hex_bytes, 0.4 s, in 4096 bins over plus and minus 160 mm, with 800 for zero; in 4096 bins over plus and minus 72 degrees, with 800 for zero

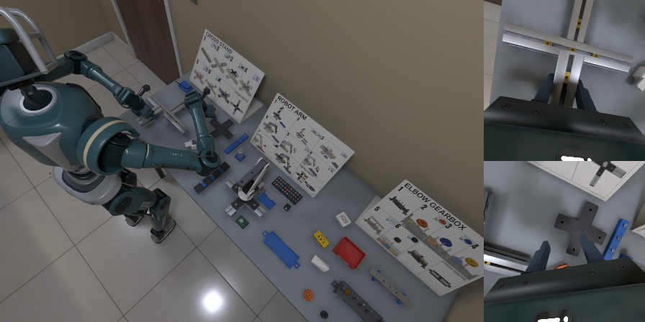R -110 1063 775, 23 94 24, 96 -19 -19, 58. L -388 1068 795, 25 93 26, 71 1 -70, 40. Base. Camera 1158, 5 89 45, 100 -5 0

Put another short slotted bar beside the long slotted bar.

6BC9BB8C5803800B607967DA80C852800800800C43800800800
